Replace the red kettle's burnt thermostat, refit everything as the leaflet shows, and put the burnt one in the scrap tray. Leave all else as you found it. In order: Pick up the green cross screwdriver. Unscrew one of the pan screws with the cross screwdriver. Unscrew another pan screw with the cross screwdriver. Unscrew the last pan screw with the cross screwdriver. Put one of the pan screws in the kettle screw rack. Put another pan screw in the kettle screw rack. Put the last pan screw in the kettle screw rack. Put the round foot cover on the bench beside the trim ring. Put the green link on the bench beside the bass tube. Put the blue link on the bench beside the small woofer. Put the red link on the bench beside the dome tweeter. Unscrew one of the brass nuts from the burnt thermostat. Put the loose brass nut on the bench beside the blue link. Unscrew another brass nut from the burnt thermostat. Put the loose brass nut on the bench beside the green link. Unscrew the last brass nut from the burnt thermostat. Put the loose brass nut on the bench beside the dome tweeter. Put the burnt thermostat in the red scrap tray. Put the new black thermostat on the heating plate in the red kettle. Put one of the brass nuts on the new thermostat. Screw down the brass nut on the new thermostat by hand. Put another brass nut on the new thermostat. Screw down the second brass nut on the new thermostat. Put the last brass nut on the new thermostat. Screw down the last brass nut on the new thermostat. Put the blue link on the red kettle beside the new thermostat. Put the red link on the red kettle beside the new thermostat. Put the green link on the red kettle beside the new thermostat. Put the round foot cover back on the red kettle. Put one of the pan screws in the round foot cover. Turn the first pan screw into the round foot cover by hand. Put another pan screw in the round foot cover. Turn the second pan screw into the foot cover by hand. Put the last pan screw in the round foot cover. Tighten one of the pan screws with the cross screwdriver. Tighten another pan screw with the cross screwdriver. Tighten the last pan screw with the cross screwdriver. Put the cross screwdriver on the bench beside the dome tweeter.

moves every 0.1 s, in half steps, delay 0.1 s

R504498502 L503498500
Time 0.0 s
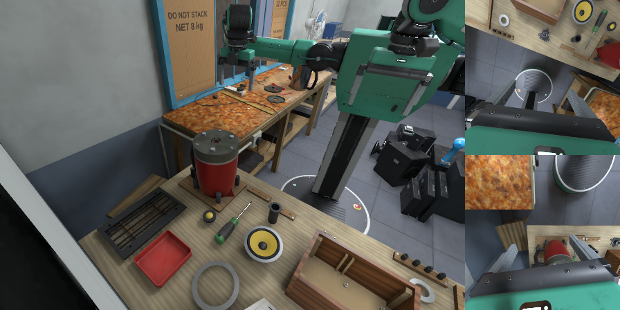C537 R511567447500600500589500455110e510545534 L597551374500600500411500545110e680526343

B502499496
B506498487
B511496474
B516494461
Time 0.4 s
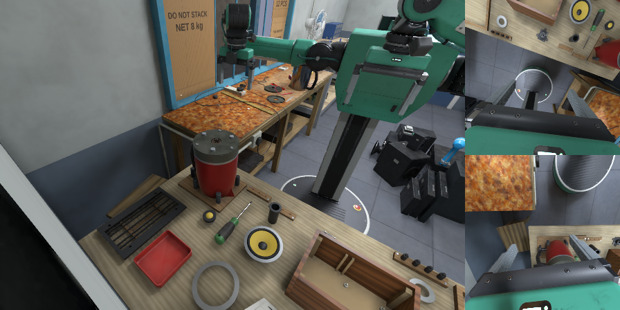C537 R508566452500600500587500451110e510545538 L592551375500600500413500549110e672526341

R498500501 B520492450
B524490441
B527489433
L504498502 B529488428
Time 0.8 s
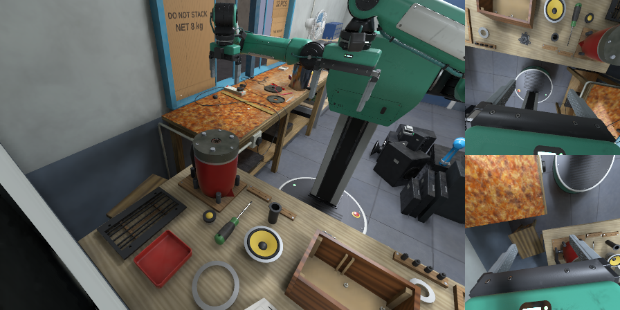C537 R496567473500600500577500437110e514545557 L565551383500600500423500563110e639526335

B530487426
B530487425
B529488428
B527489434
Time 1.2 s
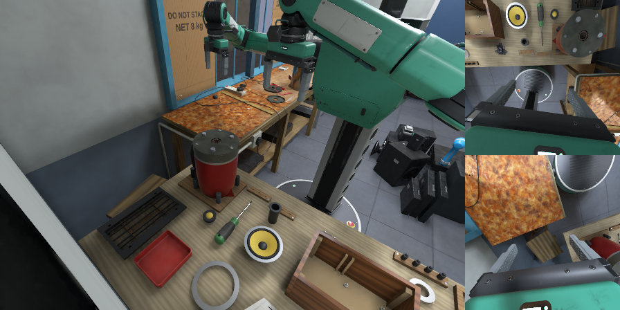C537 R488567502500600500561500421110e524546580 L535551399500600500439500579110e597526336

B524490442
B520492451
B515494462
B510496475
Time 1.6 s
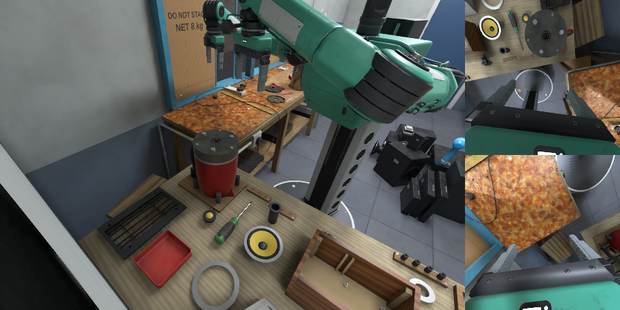C537 R486567522500600500549500413110e533546594 L517551413500600500452500587110e568526341

B505498489
hold
hold
hold
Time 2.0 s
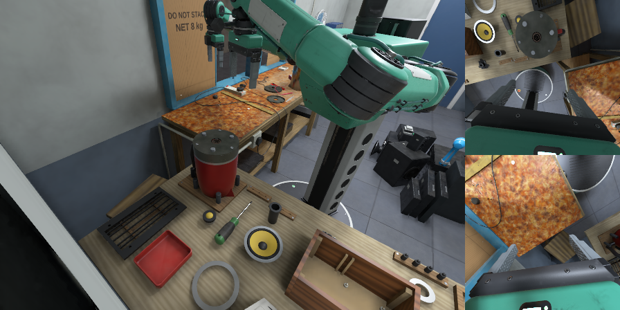C537 R486566525500600500547500412110e535545596 L515551415500600500453500588110e565526342

hold
hold
hold
hold
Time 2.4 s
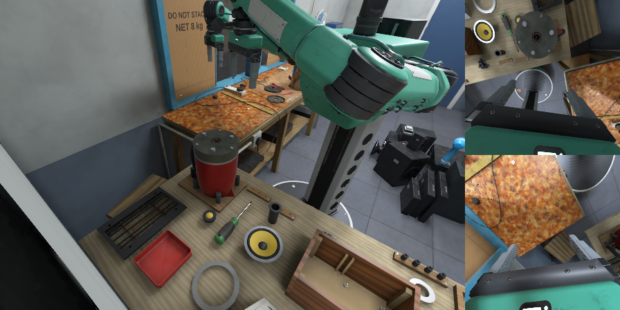C537 R486567525500600500547500412110e535545596 L515551415500600500453500588110e564526342

hold
hold
L503508478500496500492e513492484
L502520455500492500484e531484465
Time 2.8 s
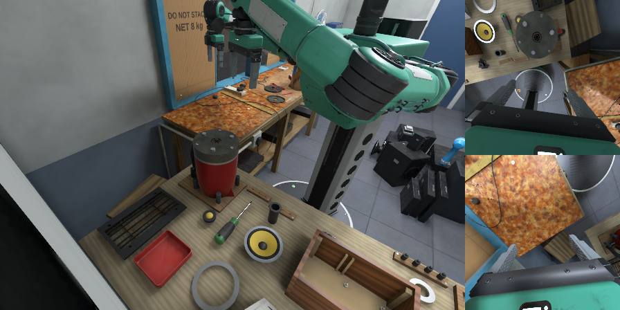C537 R486567525500600500547500412110e535545596 L515552413500600500452500588107e566525341

L502534432500490500500e548474451
L499544416500490500493e555466451
L501546412501490502500e554488449
L504546412501490502492
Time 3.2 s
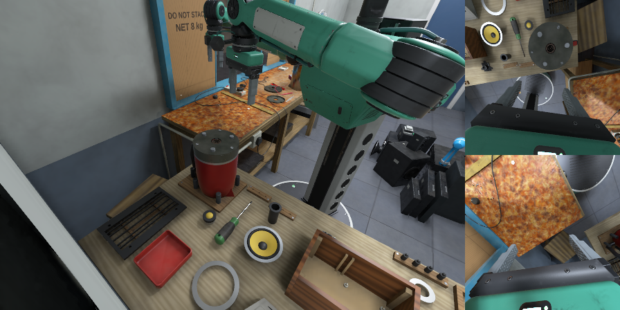C537 R486567525500600500547500412110e535545596 L514561397500600500446500584087e577520330

L501548412500490500500
L498548412500490500492
L497548413498490501500
L500548413498490501493
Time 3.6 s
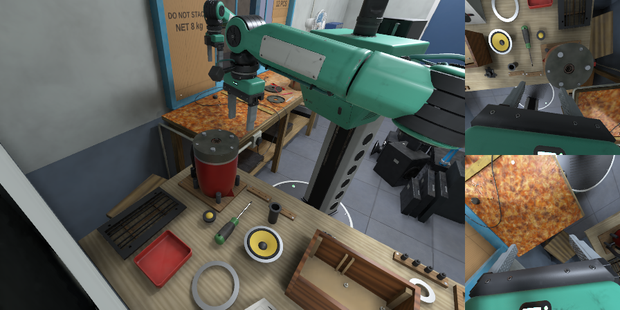C537 R486567525500600500547500412110e535546596 L513572377500600500439500580071e586528320

L501550415500490500500
L504556415500490500492
L504564425500490500500
L504572438500490500496
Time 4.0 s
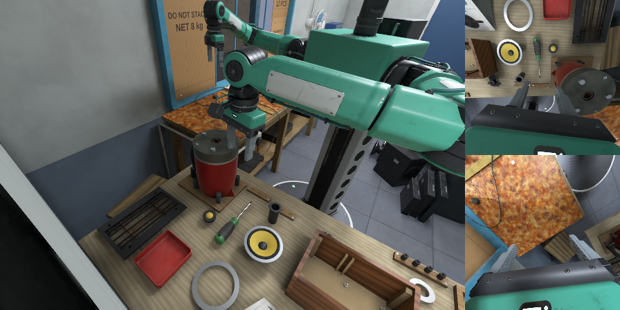C537 R486567525500600500547500412110e535546596 L513585359500600500433500575056e594535313

L502584458498490501500e514534489
L501594476498490501500
L498598488500490500500
L495598494500490500500
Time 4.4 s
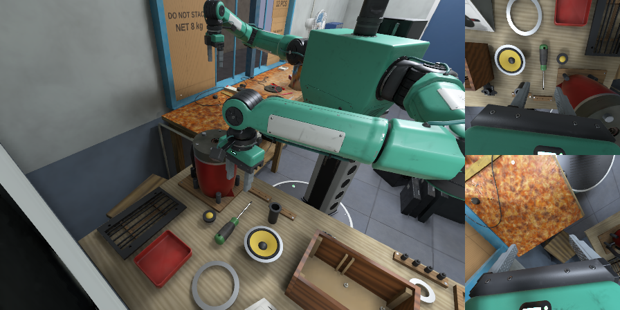C537 R486567525500600500547500412110e535546596 L513605353501600500428500569052e596544312

L497598500498490501500
L500590503500490503500
L503574500501490502500
L504558499500490500500
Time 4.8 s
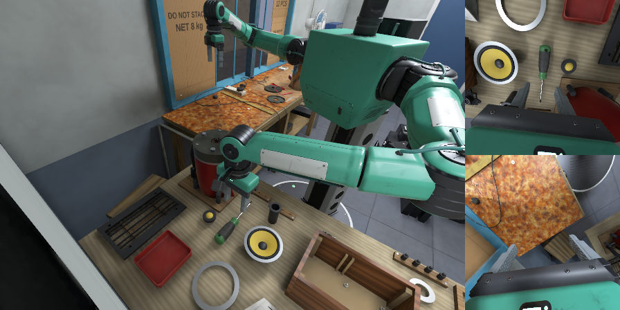C537 R486567525500600500547500412110e535546596 L512625353500600500423500564052e595554313

L503542498498490501500
L502530499498490501500
L503514500500494500500
L503504500
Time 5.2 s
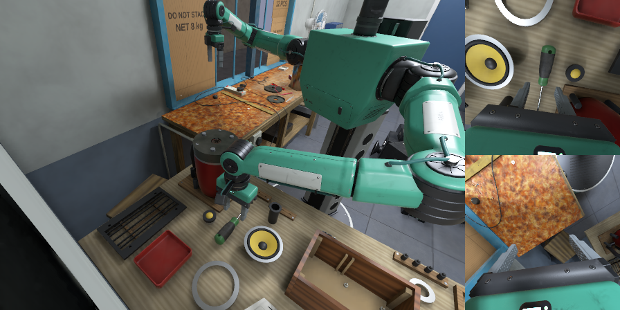C537 R486567525500600500547500412110e535546596 L512632353500600499419501558052e594558314

hold
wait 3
L503496500
hold
hold
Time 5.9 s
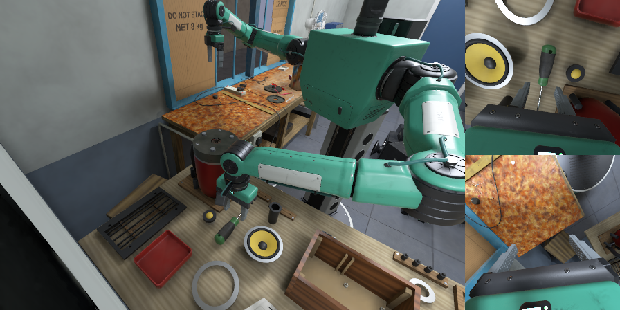C537 R486567525500600500547500412110e535546596 L512632353500600500419500558052e594557313

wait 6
L502520503500498500497
L504542505501498502496
L502550503501498502507
L501542502
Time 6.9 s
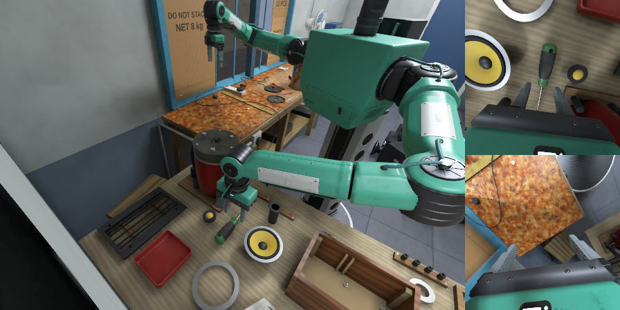C537 R486567525500600500547500412110e535546596 L512638354500600500418500558048e594561314

L501534502
L503526500e492508506
L503514498
hold
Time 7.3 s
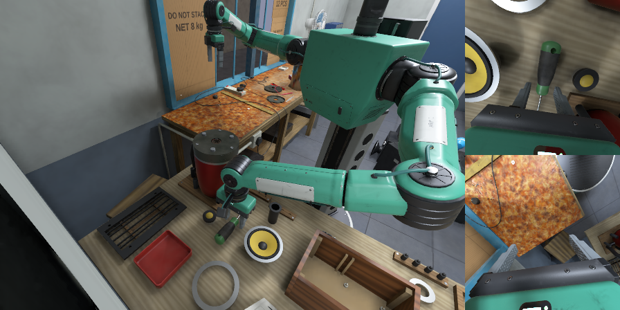C537 R486567525500600500547500412110e535546596 L512645354500600500418500557048e593563315

hold
L502496499500500500460
L502496499500500500460
L503498500500500500466
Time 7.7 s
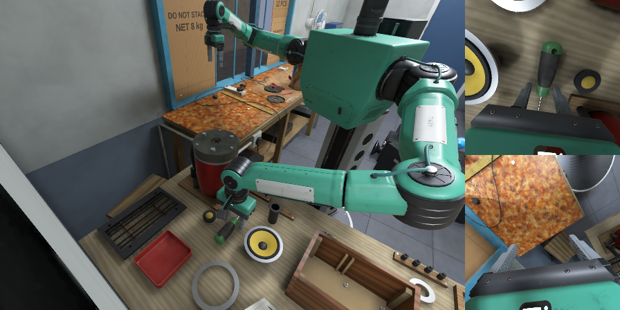C537 R486567525500600500547500412110e535546596 L512645354500600500418500557027e593563315

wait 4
R504498499
R505500496497500500500
R503500495496500498500
R502502493493500498500
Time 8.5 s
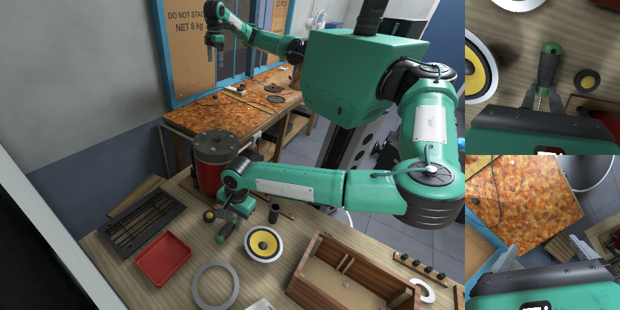C537 R486567524501600499547498412110e535546596 L512645354500600500418500557027e593563315

R504504489492500496500
R504506486491502495500e497508500
R505504483489502496500e495516497
R505504481486500496500e492520493
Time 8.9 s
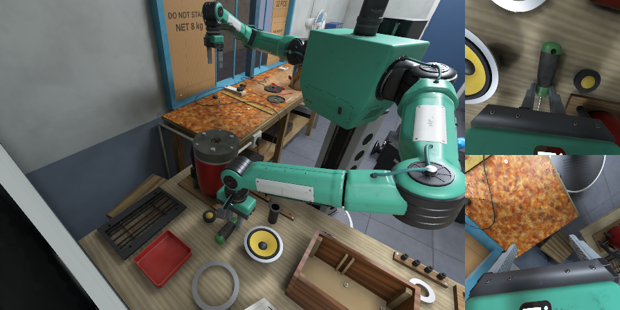C537 R486568522504600492546491412110e534550596 L512645354500600500418500557027e593563315

R504506476485498494500e493514495
R503506472485498494500e492512493
R505504468485498494500e487520490
R506504462484498492500e482524487
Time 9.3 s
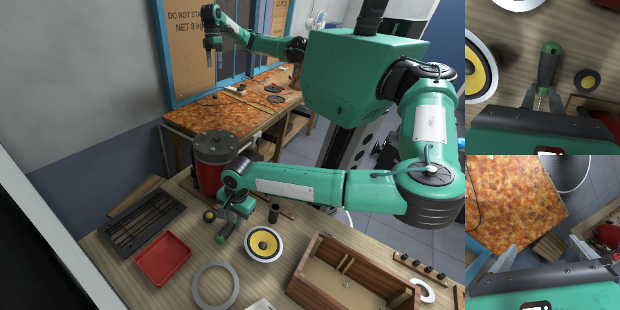C537 R486570516508598481546480414110e532555594 L512645354500600500418500557027e593563315

R505502458483496491500e479524483
R504498453483496491500e475526479
R504496448481494492500e472528474
R508492443481492492500e469522474
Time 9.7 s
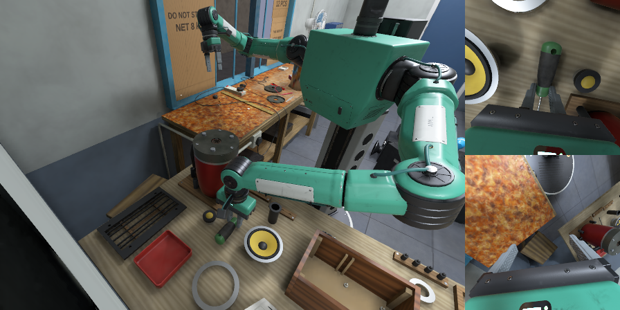C537 R486570506516594469547466419110e527559590 L512645354500600500418500557027e593563315

R508488440483492491500e464520467
R508484437484492492500e461516464
R509480434484490492500e460510463
R512476434485490491500e459504461
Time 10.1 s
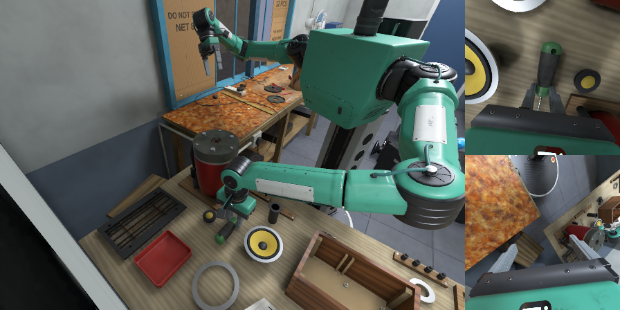C537 R487568493524588459549453427110e519562583 L512645354500600500418500557027e593563315

R513474433488490492500e458496460
R515472432489488493500e457494455
R516470433491488495500e459488458
R518468437492488496500e461480457
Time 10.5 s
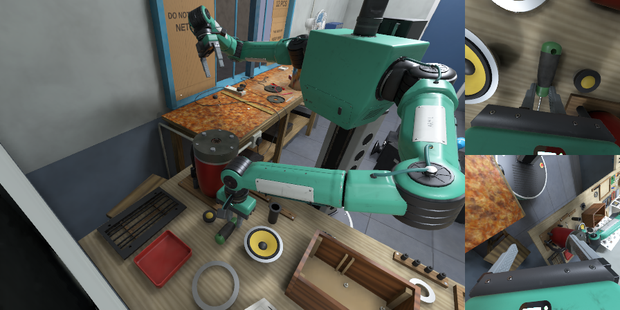C537 R489562478533582454552443436110e510560574 L512645354500600500418500557027e593563315

R519466441495490497500e462476456
R521466443495490497500e465470456
R523466446498490497500e468466459
R521468450499492498500e470460460
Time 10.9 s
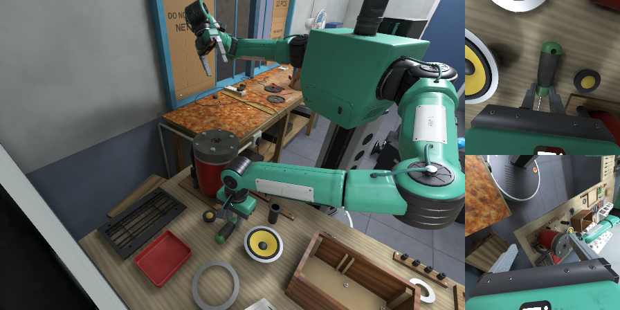C537 R493555465539580454556440443110e503553565 L512645354500600500418500557027e593563315

R521468455500494500500e477458468
R520470458500494500500e478458469
R521472463502494499500e482462468 Le498504501
R519474467503496500500e485464471
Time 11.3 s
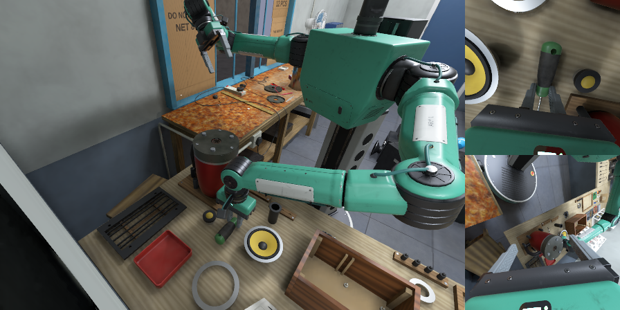C537 R497549455542580457558440445110e498544559 L512645354500600500418500557027e593563315

R516476472503498500500e490460478
R516478475503498500500e491466479
R514480479501498502500e493466478
R512484483501498502500e495474484
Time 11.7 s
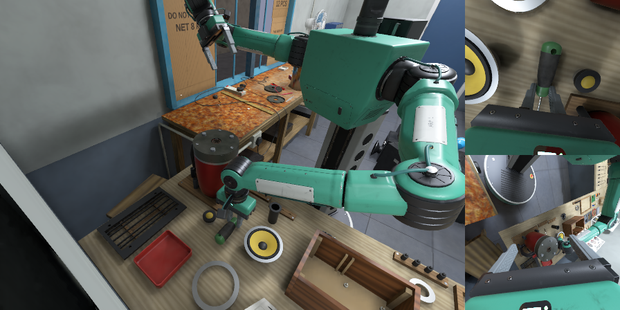C537 R500544449543581460559441445110e496536554 L512645354500600500418500557027e593563315

R510486487501498502500e496476485
R508490488e497478487
R507492492501500502500
R505494496
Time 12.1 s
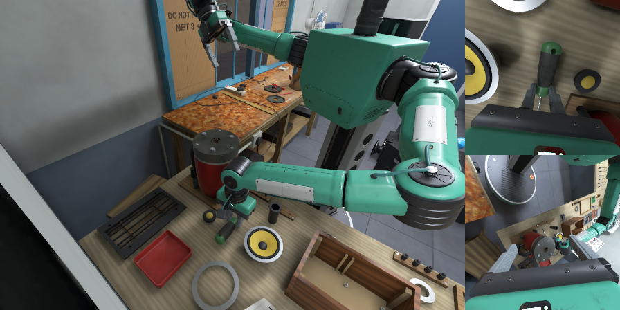C537 R502542446543581461561442445110e496531552 L512645354500600500418500557027e593563315

hold
hold
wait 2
R504498499
hold
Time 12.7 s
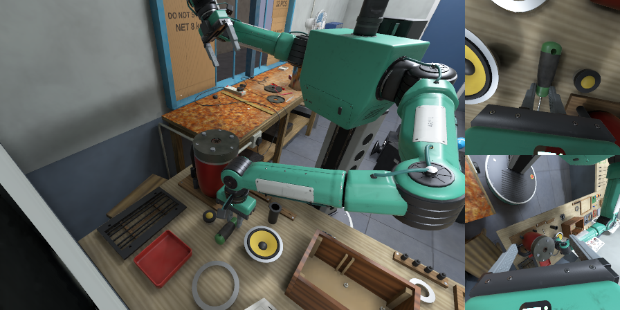C537 R502542446543582461561442445110e496531552 L512645354500600500418500557027e593563315

R506496501
hold
R503498500
hold
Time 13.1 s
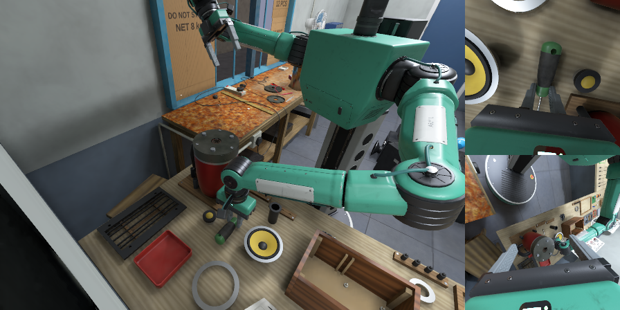C537 R502541446542582461561442445110e496531552 L512645354500600500418500557027e593563315

L502496499
L500480497
L500458497500502500500
L500432497500520500500
L503414498500540500500
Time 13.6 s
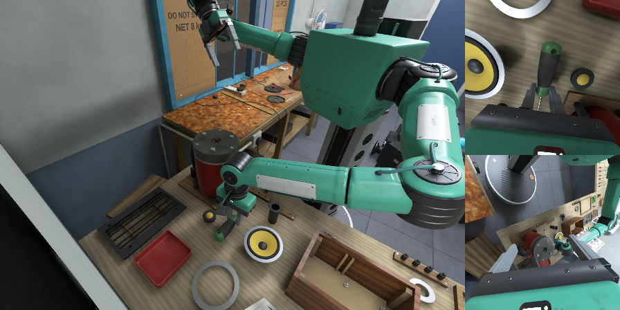C537 R502541446543582461561442445110e496531552 L512637353500600500422500562027e594559314

L502396493500556500500
L502392493500564500500
L506388498500568500500
L511390507500570500500
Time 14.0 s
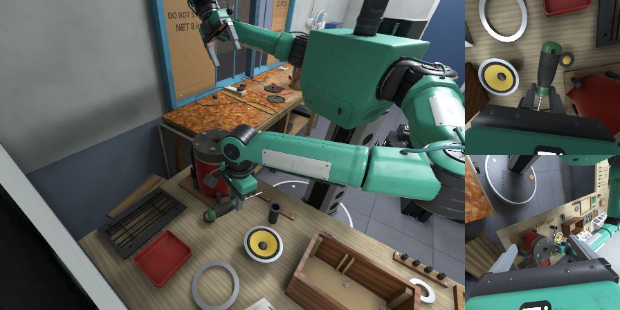C537 R502541446543582461561442445110e496531552 L513614352500600500458500591027e596548312

L519396523500570500500
L522406541500570503500
L507422569499570518500e501464502
L488438597503568533500
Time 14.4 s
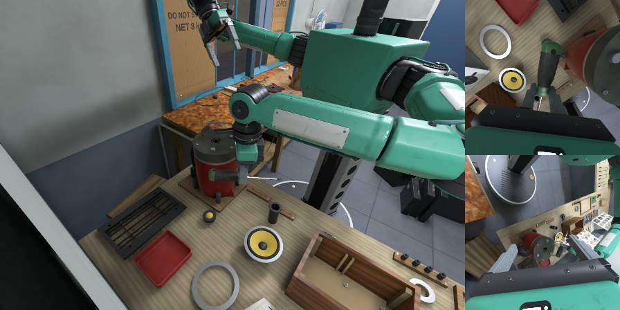C537 R502541446543582461561442445110e496531552 L515594361493600501511500599027e598539311

L486450624510568538500
L493456641517568537500
L504458656522560537500
R503498500500500500483 L513454664526548536500
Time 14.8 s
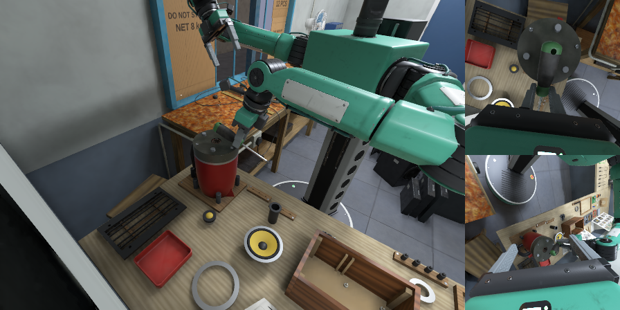C537 R502541446543582461561442445110e496531552 L513584391470593520557500582027e594540313

R503498500 L513454661527528534500e459516525
R502498499501500502480 L505456647529510533500
L497454631531502532500
R503500500500500500484 L491448607529500530500
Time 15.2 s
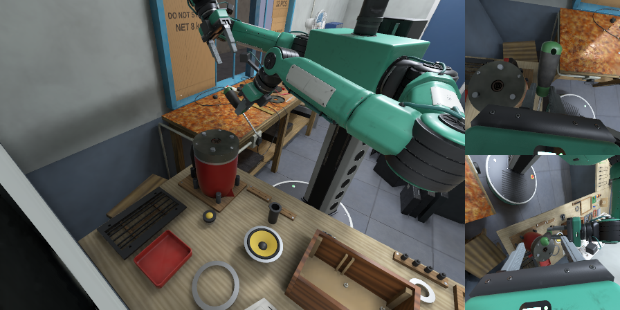C537 R502541446542582462561443445076e496531552 L514574423453577542567501574027e585544319

L485440584531500532500
L483442562528500529500
L489462534519500518500
L497486510
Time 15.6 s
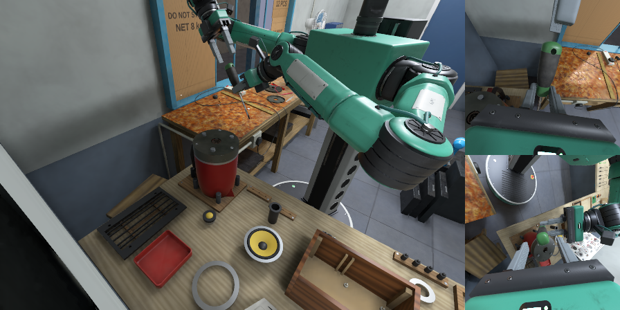C537 R502541446542582461561443445059e496531552 L511563437440558555568500574027e580548323

R503498498
hold
hold
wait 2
L503500500
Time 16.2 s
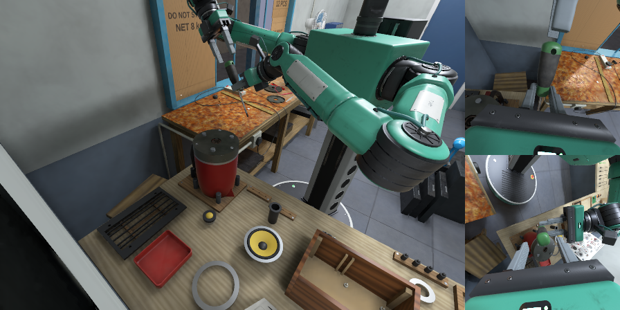C537 R502541446542582461561443445059e496531552 L511563437440558555568500574027e580549323

hold
hold
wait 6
R511514491505500503491
R518530483509500508500
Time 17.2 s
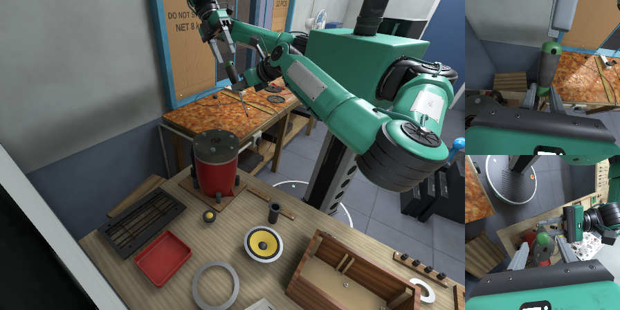C537 R502542446542582462561443445059e496531551 L511563438440558555568500574027e580549323

R521536481506500508500
R520534484
R520532487
R520532489e498508497
